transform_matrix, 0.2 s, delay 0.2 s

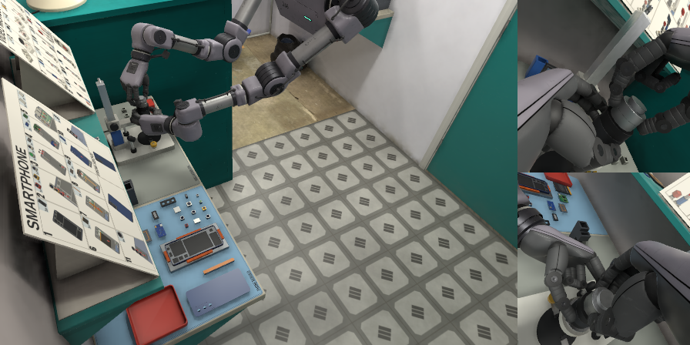R 645 -152 1051, 1 1 -100, 84 55 2, 29, tips 15 25 124, 22 69 125, 5 69 125, -11 40 63, -27 38 56. L 648 -146 1008, -12 -97 -23, -99 13 -3, 37, tips 15 -21 124, 23 -74 125, 5 -73 125, -12 -43 56, -28 -40 51. Base. Camera 977 945 1857, -43 -53 -73, -81 59 5
right matrix: -0.550 0.835 0.015 0.645 0.835 0.550 0.005 -0.152 -0.004 0.015 -1.000 1.051; gripper: 0.029; thumb: 0.015 0.025 0.124; index: 0.022 0.069 0.125; middle: 0.005 0.069 0.125; ring: -0.011 0.040 0.063; little: -0.027 0.038 0.056
left matrix: -0.054 -0.991 -0.124 0.648 -0.222 0.133 -0.966 -0.146 0.974 -0.025 -0.227 1.008; gripper: 0.037; thumb: 0.015 -0.021 0.124; index: 0.023 -0.074 0.125; middle: 0.005 -0.073 0.125; ring: -0.012 -0.043 0.056; little: -0.028 -0.040 0.051
base: 0.000 0.000 0.000

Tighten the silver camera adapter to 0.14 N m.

right matrix: -0.271 0.962 0.022 0.644 0.963 0.271 0.003 -0.152 -0.003 0.022 -1.000 1.050; gripper: 0.031; thumb: 0.015 0.024 0.124; index: 0.022 0.070 0.125; middle: 0.005 0.070 0.125; ring: -0.011 0.040 0.064
left matrix: -0.053 -0.991 -0.125 0.647 -0.222 0.134 -0.966 -0.146 0.974 -0.024 -0.227 1.007; gripper: 0.023; thumb: 0.018 -0.052 0.114; index: 0.023 -0.061 0.123; middle: 0.004 -0.058 0.120
